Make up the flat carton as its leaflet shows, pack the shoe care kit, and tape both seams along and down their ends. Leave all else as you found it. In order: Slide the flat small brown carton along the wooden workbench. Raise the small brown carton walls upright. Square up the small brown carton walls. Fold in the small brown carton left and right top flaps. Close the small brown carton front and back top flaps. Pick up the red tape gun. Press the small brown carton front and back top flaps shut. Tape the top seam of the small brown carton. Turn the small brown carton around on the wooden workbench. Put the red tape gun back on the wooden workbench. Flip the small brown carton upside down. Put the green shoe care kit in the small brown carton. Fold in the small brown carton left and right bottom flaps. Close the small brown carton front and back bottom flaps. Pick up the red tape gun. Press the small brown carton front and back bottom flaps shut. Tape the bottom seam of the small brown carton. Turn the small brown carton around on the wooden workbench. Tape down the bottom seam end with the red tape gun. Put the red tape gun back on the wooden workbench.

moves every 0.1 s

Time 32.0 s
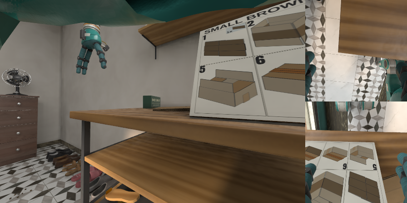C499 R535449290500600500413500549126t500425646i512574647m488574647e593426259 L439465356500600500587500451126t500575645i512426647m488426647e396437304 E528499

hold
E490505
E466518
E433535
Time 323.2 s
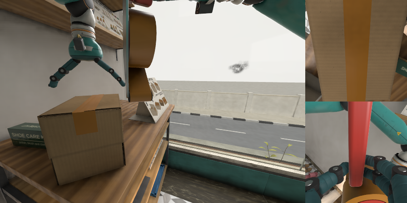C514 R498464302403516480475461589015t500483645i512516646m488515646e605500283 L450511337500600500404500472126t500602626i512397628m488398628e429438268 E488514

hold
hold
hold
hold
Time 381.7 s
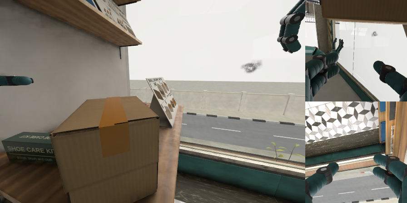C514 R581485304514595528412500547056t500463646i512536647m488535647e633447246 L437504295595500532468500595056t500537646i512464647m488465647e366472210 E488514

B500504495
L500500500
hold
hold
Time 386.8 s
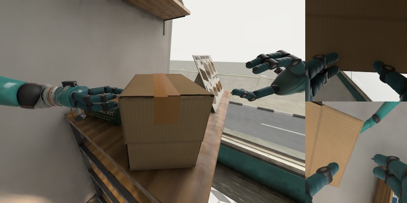C524 R557516312400501502498410457056t500463646i512536647m488535647e618504237 L474528320600500500500500600056t500537646i512464647m488465647e378488268 E508524

R476520511513498502500e473530513 L504510504
R476521512514500500500e473527511 L504509503
R476523512514501500500e471525510 L504510503
R476522511515501500500 L505508504
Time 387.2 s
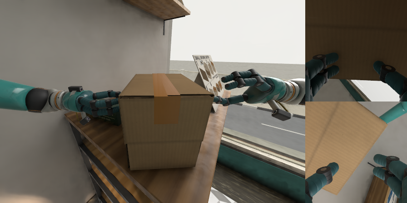C524 R546525317400499500500420440056t500463646i512536647m488535647e606516243 L475532321600500500500500600056t500537646i512464647m488465647e381491270 E508524

R475524511514500499500 L505509504
R476524512514500499500 L504509503
R479521511513500500500 L503508503
R488512506 L502505502
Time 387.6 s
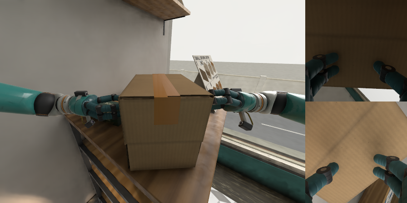C524 R536535322400500500500434425056t500463646i512536647m488535647e595521249 L477536323600500500500500600056t500537646i512464647m488465647e384495271 E508524

hold
hold
hold
hold
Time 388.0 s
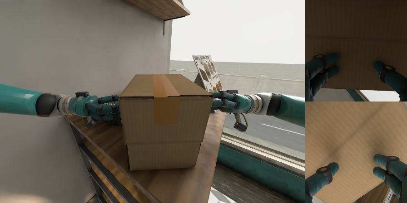C524 R535536323400500500500435424056t500463646i512536647m488535647e594521249 L477536323600500500500500600056t500537646i512464647m488465647e384495272 E508524

hold
L500499501
R500500500
hold
hold
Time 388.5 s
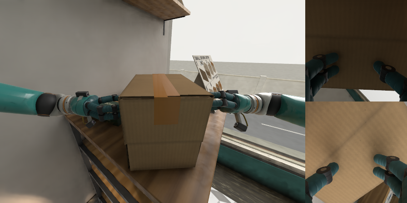C524 R535536323400500500500435424056t500463646i512536647m488535647e594521249 L477536323600500500500500600056t500537646i512464647m488465647e384495272 E508524

R495500500501500500500 L504500500
R491500500 L508500500
R491500500 L509500499
R493500500 L507500499
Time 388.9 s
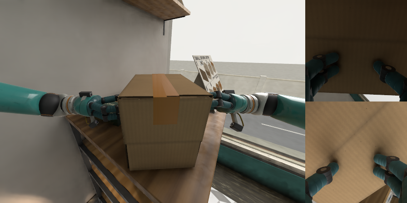C524 R533536323400500500500436423056t500463646i512536647m488535647e593522249 L480536323600500500500500600056t500537646i512464646m488465647e385495272 E508524

R494500500 L506500500
R492500501m500501500 L508500500
R491500501 L509500500m500499500
R491500500 L510500499
hold
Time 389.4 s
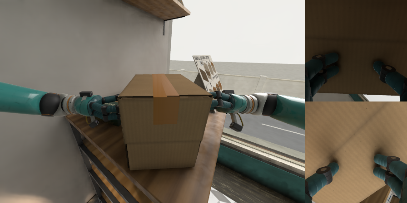C524 R533536323400500500500436423056t500463645i512536646m488535646e593522250 L480536323600500500500500600056t500537646i512464646m488464646e385496272 E508524

Ri500500501m500501501 Lm500499501
R490500500 L509500499
Li500500501
R490499500m500502501 L509499499
R491494499 L509494499
R492488499i500500502 L508487499
R492481499498500500500 L508480499498500500500i500500502m500499502
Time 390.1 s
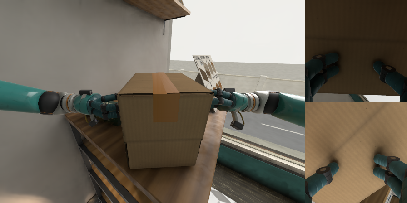C524 R533534323400500500500436423056t500463645i512536646m488535646e594521249 L480534323600500500500500600056t500537646i512464646m488464646e384494272 E508524

R491478499495500500500m500502502 L508478499495500500500
R492482499490500500500 L508481498490500499500
R492486498485500500500m500503501 L509485498485500499500e500487504
R492489498483501499500 L509487498482499499500t500501499m500498501
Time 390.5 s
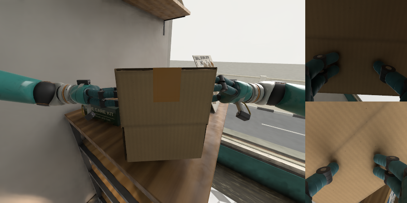C524 R533527323400500500500428431055t500463645i512536647m488535647e597520248 L480528323600500499501511599056t500537646i512464647m488465647e383488273 E508524

R492488498482501499500 L509486498482499500500
R492488498482500499500 L509486498482499500500
R491489498482500500500e507494500 L509487498482499500500t500500501i500501500
R491491498483500499500 L509489498482499500500t500499501
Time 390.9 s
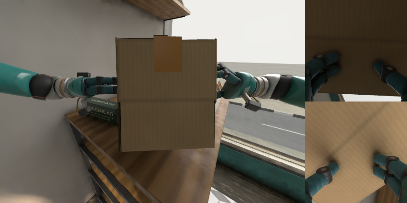C524 R533521322400499500501410456056t500463645i512536647m488535647e600517248 L480522322600500498501539592057t500538645i512464647m488464647e382483273 E508524

R492492498482500499500i500501501m500503500 L509491498482499500500i500501500
R492493498482500499500 L509492498482499500500
R492495498482501499500t500500501e499503498 L509494497481499500500
R492497498483500499500m500504501 L509496498482499500500
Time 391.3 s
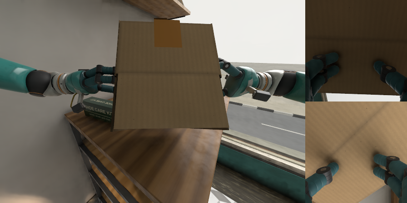C524 R533519322400499501500402481056t500463645i512536647m488536647e602516247 L481519322600500499501563578056t500538646i512464647m488465647e381480273 E508524

R492498498483500499500 L509497498482500500500
R492499499482500499500 L509499498482500500500m500497501
R492500498482500500500m500503500 L509499498482500500500i500501500
R492500498483499500500e497505500 L509499498482500501500t500498500
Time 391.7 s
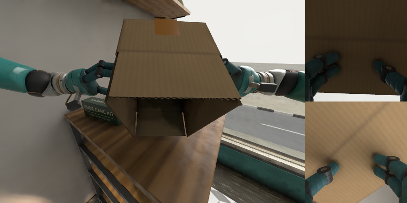C524 R534519321400500501501400507056t500463646i512536647m488536647e603516247 L481519322600499500501581559056t500538646i512464647m488464647e382479274 E508524

R492500498483499499500 L509499497482500501500e504493506
R492500498482499499500 L509500497482500500500
R492499498482500499500t500500499m500502500 L509498497482500500500
R492500497482500500500e498501499 L509499497482500500500
